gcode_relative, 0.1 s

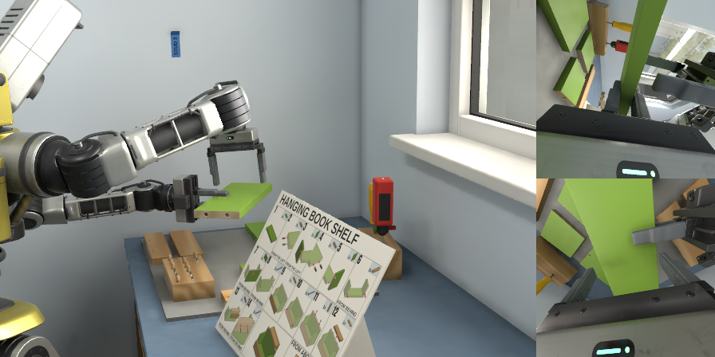R 533 -287 208, 2 -9 -100, -16 98 -10, 110. L 492 -264 165, 14 -99 2, -2 2 100, 18. Base. Camera -1061 -1140 613, 88 43 -22, 43 -90 -3

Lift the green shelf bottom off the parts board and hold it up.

T1 G91 G1 X-0.5 Y-0.2 Z2.9 A0.6 B0.0 C0.3 S110.0
T2 G91 G1 X0.0 Y0.0 Z0.0 A0.0 B0.0 C0.0 S0.0
